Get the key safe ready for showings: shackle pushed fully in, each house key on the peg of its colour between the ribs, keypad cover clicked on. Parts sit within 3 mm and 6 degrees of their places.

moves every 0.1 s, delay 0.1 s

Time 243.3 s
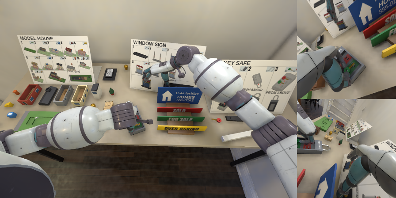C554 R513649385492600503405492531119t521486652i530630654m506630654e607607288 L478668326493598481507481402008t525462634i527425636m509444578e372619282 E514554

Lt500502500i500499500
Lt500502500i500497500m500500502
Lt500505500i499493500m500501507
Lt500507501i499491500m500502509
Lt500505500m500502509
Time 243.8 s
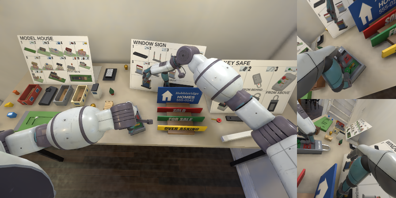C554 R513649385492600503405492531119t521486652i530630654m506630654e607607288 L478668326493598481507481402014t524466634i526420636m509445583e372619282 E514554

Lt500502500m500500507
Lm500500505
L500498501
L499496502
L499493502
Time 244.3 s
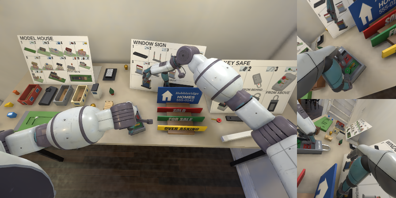C554 R513649385492600503405492531119t521486652i530630654m506630654e607607288 L478667327493598481507481402019t524470634i525415636m509446592e372619282 E514554

L499491502
L500485500
L500481499
L501477498
L501478499e502495510
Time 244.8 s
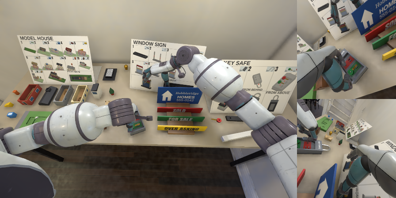C554 R513649385492600503405492531119t521486652i530630654m506630654e607607288 L478660327494598481507481402019t524470634i525415636m509446592e372618284 E514554

L502485499
hold
hold
hold
hold
Ri499500500m500492500
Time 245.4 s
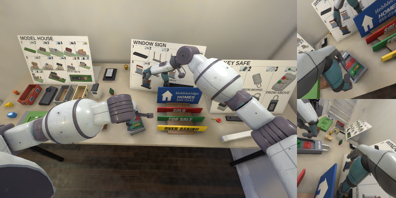C554 R513649386492600503405492531119t521486652i530630654m506630654e607607288 L479655326493598481507481402019t524470634i525415636m509446592e373617287 E514554

Ri496500500m500468494
Ri493500499m501439471
Ri493500499m502437446
Rm502463453
Rm501488474
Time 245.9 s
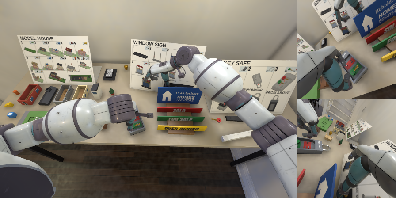C554 R513649386492600503405492531086t521486652i522629653m508557605e607607288 L479655326493598481507481402019t524470634i525415636m509446592e373617287 E514554

Rm501497491
Rm501499493
hold
hold
hold
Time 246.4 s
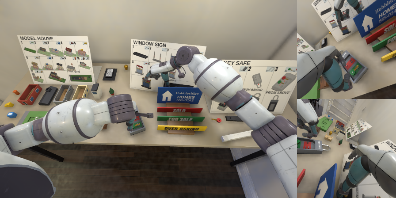C554 R513649386492600503405492531085t521486652i521629653m509555593e607607288 L479655326493598481507481402019t524470634i525415636m509446592e373617287 E514554

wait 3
R499487501t500502501i500498501 L489498506502505499500
R499473501i500493502 L476496513504509499500
R501457501500499500500t500505501e508481509 L461494521507513498500e451461475
R505454498500497500500t500507501i500494501e511479509 L454495525508516496500e446457461
R516460492500492499500i500494500 L451494526508518496500e443442463
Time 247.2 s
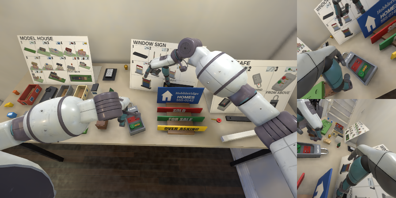C554 R513637386492600503405492531078t521489653i522622655m509555593e608604290 L468654333493599488493488401019t524470634i525415636m509446592e362608282 E514554

R527474485500486498500 L453493526508518496500
R538487481500481498500t500505500i500496500 L455493526508517495500
R545496477500477498500t500507500i500495500 L455494526507516495500
R549501474501475497500t500506499i500493500 L456494524507515494500
R552501470501472496500t500505499i500495500 L461494522506514494500
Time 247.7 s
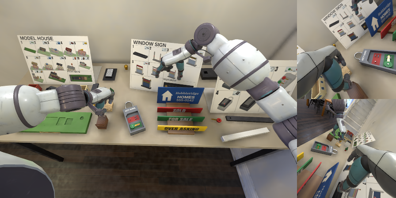C554 R532627375495600504400495497062t521501654i522613655m509555593e620596286 L443651348499600504462503408019t524470634i525415636m509446592e335563270 E514554

R556499467501470496500t500507500i500495500 L468495518504512495500
R559500464501469496500t500509500i500493500e528485482 L480497510502507497500
R560502463502469497500t500509498i500491494e529485480 L492499504
R560502463502469497500t500510491i501490488
R560502464502469497500t502510485i501494490
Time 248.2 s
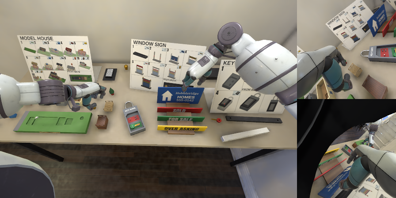C554 R558627359497600507413501451045t522512652i522601651m509555593e631591278 L434649353504600507452509413019t524470634i525415636m509446592e333545270 E514554

R560500466502468497500t503509482i502495489e530474478
R560501467502469498500t502507488i502495491e536458477
R560505468503470498500t500507494i502493493e535457474
R556516469502472499500i501492497e528468472
R539537477501480500500t500506500i501496500e515490480
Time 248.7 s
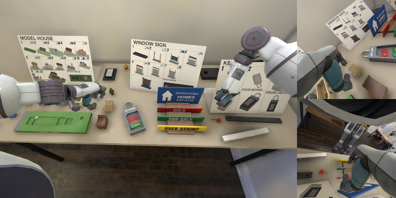C554 R588628343495599513450508414025t524527633i525590635m509555593e648576265 L434649353505600507452509413019t524470634i525415636m509446592e333545270 E514554

R520555489500490500500t500505500i500496500e502510490
R505567496t500499500i500496500e493523498
R500562501t501504498i502489497m500500497e490523502
R499551500t500499500i500499500m499500500e491519502
R499539499t500501500i500501500m500500501
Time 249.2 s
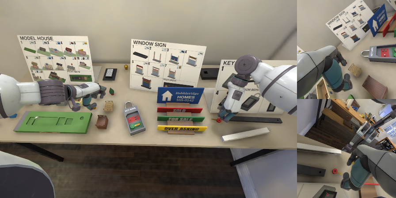C554 R595658338493599511462508408014t525532632i526579634m509555591e648582260 L434649353504600507452508413019t524470634i525415636m509446592e333545270 E514554

R500520499501500499500t499500501i499504502
R500508499
Rt500501500
hold
hold
hold
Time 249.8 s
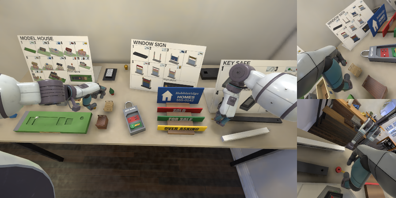C554 R595663338494599512462509408015t524533633i525583636m509555593e647584260 L434649353504600507452509413019t524470634i525415636m509446592e333545270 E514554

R506507499500499500500
R511514498
R511519497500499500500
R508518497500499500500 L500500500
R504516498
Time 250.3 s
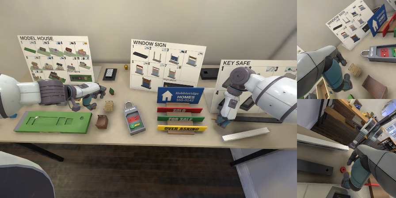C554 R599669337493599512464509407015t524533633i525583636m509555593e647585259 L434649353504600507452509413019t524470634i525415636m509446592e333545270 E514554

R501512499
R499507500
hold
hold
R500500499t500501500i500498499
Rt500505500i501495499
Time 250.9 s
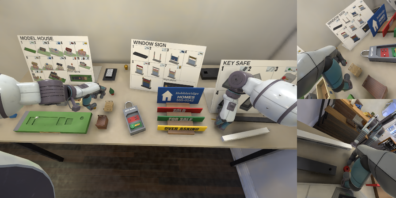C554 R599673337493599512464509407015t524533633i525583636m509555593e646587259 L434649353504600507452509413019t524470634i525415636m509446592e333545270 E514554

Ri501495500
Ri501495500
Ri500496500
Rt500499500i500495500
Rt500499499i500499499m500500499
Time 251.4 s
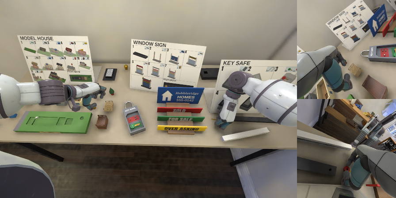C554 R599673337493599512464509407008t524537633i526577635m509555593e646587259 L434649353504600507452509413019t524470634i525415636m509446592e333545270 E514554

Rt501503498i501497498m500500496
Rt501506497i501496497
Rm500500496
Rt501507498i501494498m500500496
R500498500m500500496
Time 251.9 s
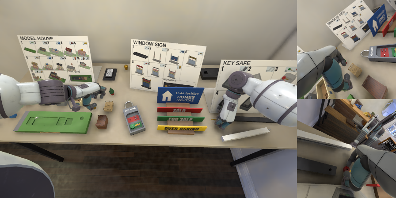C554 R599673337493599512464509407008t524537633i527576634m509555589e646587259 L434649353504600507452509413019t524470634i525415636m509446592e333545270 E514554

R501496500m500500496
R501494500m500500496
R501492500
R501489500m500500496
R501486500
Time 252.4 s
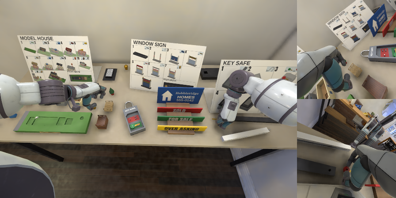C554 R600670337493599512464509407007t524537633i527575635m509555582e647586258 L434649353504600507452509413019t524470634i525415636m509446592e333545270 E514554

R501484500e505491500
R500484500
R500489500t501508497m500501499
hold
hold
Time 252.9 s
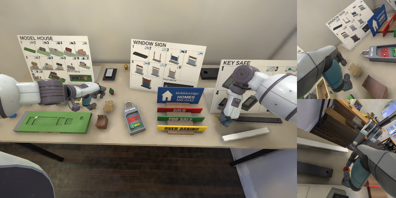C554 R600664337493599512464509407008t524537633i527575635m509555579e649583258 L434649353504600507452509413019t524470634i525415636m509446592e333545270 E514554

Rt501505498i500496499
R499499500500501500500t501503499i500498500
R496491500499505500500m500500501
R491481500499512500500m500499502
R481471500499520500500
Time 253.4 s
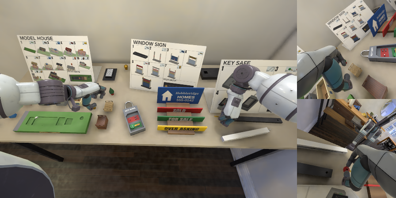C554 R599662336494599512461508408008t524537633i527575635m509556579e649583258 L434649353504600507452509413019t524470634i525415636m509446592e333544270 E514554

R471467499498527500500t501504498
R461470500498532500500i500497499e505496493
R453476500498534501500t501505498i500496499m500501499e503499494
R444486500498535502500t501506498i501495498e500505495
R439494500498535502500e497510497
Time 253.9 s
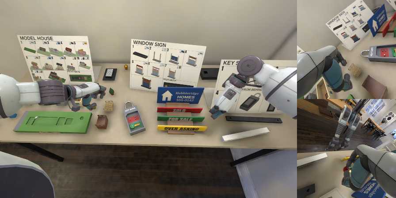C554 R584648337501599510424507436007t524537633i526575635m509555580e651581255 L434649353504600507452509413019t524470634i525415636m509446592e333545270 E514554

R436499501498535502500t501507497i501494497m500500499e495513499
R435499502499535503500e493513501
R435499500499535503500t501509497i501493498
R436500498499535504500
R435500499500534504500
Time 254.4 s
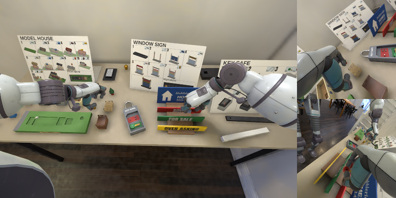C554 R552647337504600505400505492007t524537633i527575635m509556579e648587256 L434649353504600507452509413019t524470634i525415636m509446592e333545270 E514554

R435499500501534503500e477535506
R434499500501534503500e468545508
R434501499501535503500e461549510
R434501500502535503500
R435501501502535503500
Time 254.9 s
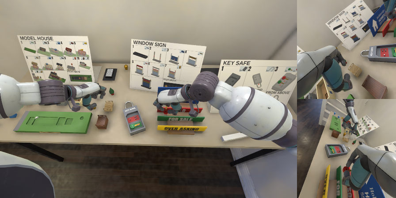C554 R519646337502600501413501550006t524538634i526575636m509556579e635604261 L434649353504600507452508413019t524470634i525415636m509446592e333545270 E514554

R435501501502535503500
R435502500502535502500
R440511500503535501500
R448522500503534501500e424542500
R463532500503527500500e443533492
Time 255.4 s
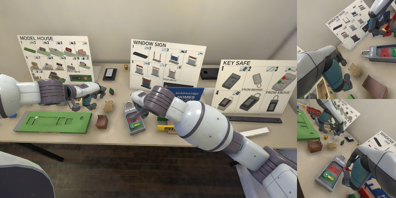C554 R488648337498600502458498591006t524538634i526575636m509556579e601628268 L434649353504600507452508413019t524470634i525415636m509446592e333545270 E514554

R477537499502519500500e462524487
R490534498502511499500e482515485
R497526499
R500514500
R500508499500500500500
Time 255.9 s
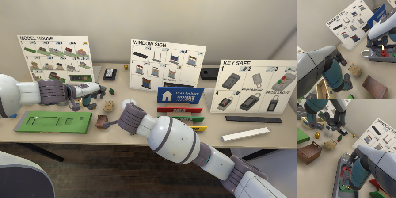C554 R477664338498600505487495599006t524538634i526575637m509556579e584640263 L434649353504600507452509413019t524470634i525415636m509446592e333545270 E514554

hold
hold
R502500500499500507500
R504501499497500513500
R506501498497500516500
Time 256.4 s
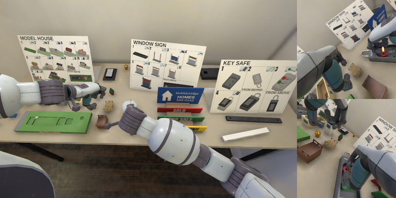C554 R477665337493600503488496599006t524538634i526575637m509556579e587641259 L434649353504600507452509413019t524470634i525415636m509446592e333545270 E514554

R506501499497500514500
R503503499498500509500
R501503500
R499503500
R500503500
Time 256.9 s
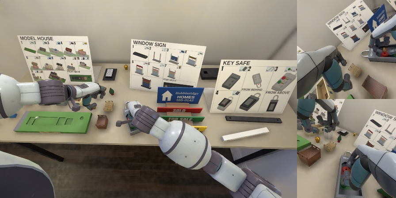C554 R478666336477597500488497599006t524538634i526575637m509556579e591642254 L434649353504600507452509413019t524470634i525415636m509446592e333545270 E514554

R500503500i502492496
R501503500
hold
hold
R500502499
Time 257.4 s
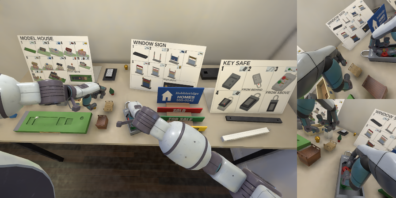C554 R478667337476597500488497599006t524538634i527575636m509556579e591642253 L434649353504600507452509413019t524470634i525415636m509446592e333545270 E514554

R500503499t501505498i501494497
Rt500502499i500498499
R500503499t500499500i500501500
hold
Rt500498500i500501500
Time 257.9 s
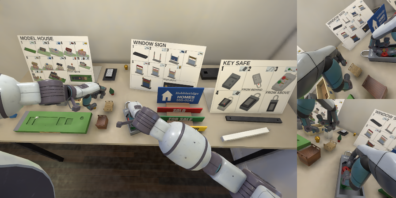C554 R478667337476597501488497599007t524538634i527576636m509556579e591642253 L434649353504600507452509413019t524470634i525415636m509446592e333545270 E514554

Rt500498500i500502500
Rt500496500i499504500
Rt500494500i499510500m500499504
Rt500493501i498512500m500500507
Rt500497500i498512500m500500507
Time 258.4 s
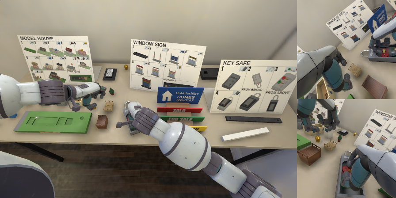C554 R478667336477597501488497599014t524533633i527581635m509555581e591642253 L434649353504600507452509413019t524470634i525415636m509446592e333545271 E514554

Rm500500507
Rt500501499i498508501m500499506
Ri498506502m500499505
R501500501e502498503
R501498500i498505503m500500502e502498503
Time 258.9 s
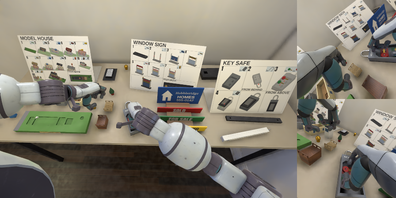C554 R477667336476597501488497599018t524531633i525586633m509554591e591642253 L434649353504600507452509413019t524470634i525415636m509446592e333545271 E514554

R502495500e502498503
R501492500i499502501e501498504
R500486501i500498500
R499480501i501495499
R499476501
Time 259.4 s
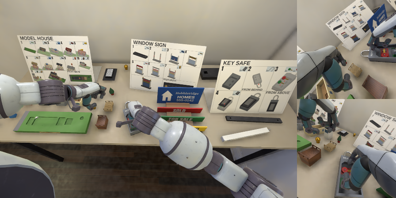C554 R478664336477597500488497599020t524531633i525590636m509554593e592641254 L434649353504600507452509413019t524470634i525415636m509446592e333545270 E514554

R499477501
R499485501
hold
Ri500499500
hold
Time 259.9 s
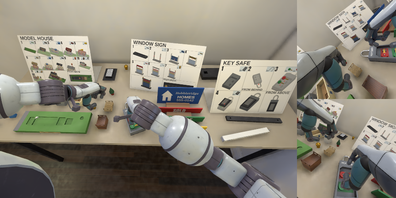C554 R478655336477597500488497599018t524531633i525586635m509554593e591640258 L434649353504600507452509413019t524470634i525415636m509446592e333545270 E514554

hold
Lt500502504i499495506m500500505
Lt500514515i499481517m499496525
Lt501526519i501466517m497471550
Lt501536513i504468510m497433553
Lt498530503i506477501m499438533
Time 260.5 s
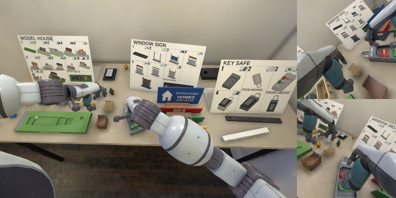C554 R478655336477597500488497599018t524531633i525585635m509554593e591640258 L434649353504600507452509413062t525490652i525386654m506431634e333545270 E514554

Lt496517499i504490499m500457510
Lt497507498m500480500
hold
R500498501 L500499501t500499500i500501500m500497499
R501487501e501496508 L500490506500498500500m500500499
